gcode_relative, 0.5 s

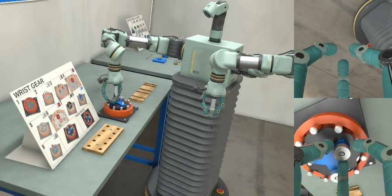R 472 -314 76, 0 -1 -100, -60 -80 1, 32, tips 0 -24 147, 21 12 147, -21 12 147. L 409 165 141, 0 0 -100, -16 -99 0, 21, tips 0 18 146, 16 -9 147, -16 -9 147. Base. Camera 1569 496 676, -80 -45 -39, -52 84 11

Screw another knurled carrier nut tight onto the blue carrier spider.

T1 G91 G1 X-0.3 Y-0.1 Z-0.2 A0.0 B0.0 C62.5 S32.1
T2 G91 G1 X0.0 Y0.0 Z0.0 A0.0 B0.0 C0.0 S20.9
